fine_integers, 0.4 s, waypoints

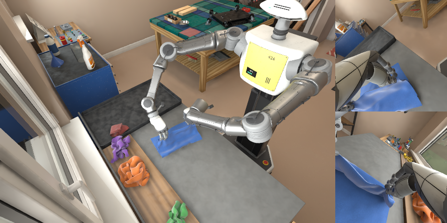R 671 -185 98, 2 14 -99, 11 98 14, 0, tips 17 44 135, 28 55 136, 7 54 136, -11 51 132. L 466 -167 103, 1 10 -99, 10 99 10, 0, tips 17 -43 135, 27 -55 136, 6 -55 136, -12 -51 131. Base. Camera 1027 448 1061, -37 -59 -72, -81 59 -7
67125,-18514,9802,1676,31203,2258,0,1734,4362,13480,2767,5500,13600,681,5441,13571,-1112,5097,13160,46642,-16677,10328,1569,31304,1636,0,1712,-4256,13524,2691,-5543,13593,629,-5541,13563,-1153,-5141,13093,0,0,0

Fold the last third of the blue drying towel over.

66856,-20238,8057,1675,31100,3185,0,1993,6672,12499,2221,4093,12998,598,4788,13224,-1113,5089,13159,46482,-18671,8457,1568,31148,2444,0,2006,-6820,12523,2145,-3985,12896,584,-4833,13201,-1152,-5133,13092,31,-4,-3
